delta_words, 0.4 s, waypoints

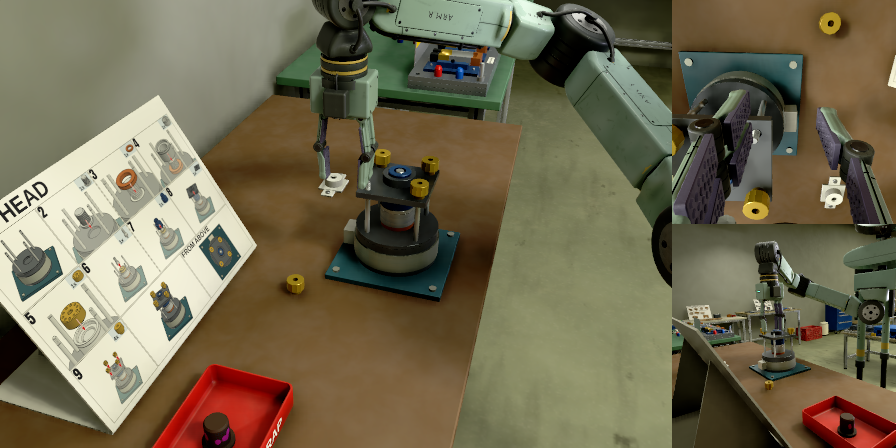R 9 445 827, 0 100 0, -95 1 30, 49. Base. Camera 643, 0 55 84, 100 1 0

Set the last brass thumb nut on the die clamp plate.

R left 65 down 64 near 32 ccw 25 B500500500
